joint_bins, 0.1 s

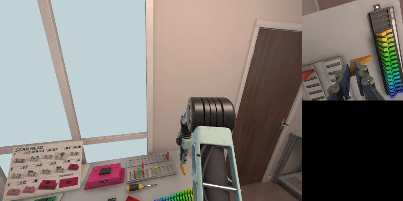R joints 19 28 -5 98 3 54 66, 496 -191 196, 1 0 -100, -100 1 -1, 13. Torso joints 452. Base. Camera 12 117 756, 94 -18 -28, -19 -98 0

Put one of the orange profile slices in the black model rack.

133 122 126 137 129 125 121 15 128 128 128 128
